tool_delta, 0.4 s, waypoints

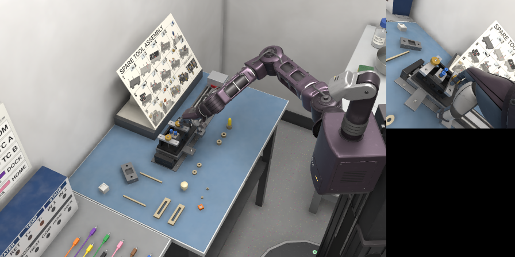R -34 1408 1228, 0 100 0, -88 0 47, 40, tips 12 3 104, 13 76 106, 6 37 62, -8 34 56, -18 33 50. Base. Camera 2391, -1 75 66, 100 2 0

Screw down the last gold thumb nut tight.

R497528487500500500486t500508500i500492499m500500500r500500500l500500500 B500500500
